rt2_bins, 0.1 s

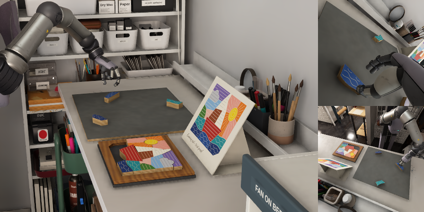R 558 -18 81, 0 0 -100, 53 -85 0, 38, tips 12 14 105, 20 65 106, 5 65 105, -8 34 55. Base. Camera -482 -1797 675, 55 77 -32, 81 -59 0

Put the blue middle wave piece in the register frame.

0 128 128 124 128 128 128 136 128 128 128 128 128 128 128 128 128 128 128 128 128 128 128
